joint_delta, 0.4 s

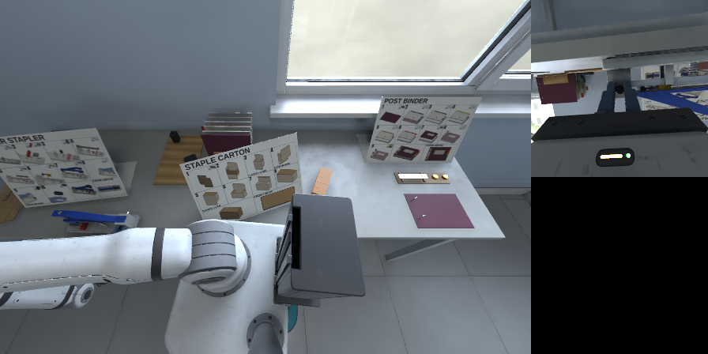R joints -15 63 113 -77 70 -4, 495 -97 50, 6 -94 -35, 100 6 0, 14. Torso joints 556. Base. Head -85 58. Camera -70 82 793, 5 -53 -85, -100 -9 0

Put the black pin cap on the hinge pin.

R500502499499503501518 B500500500
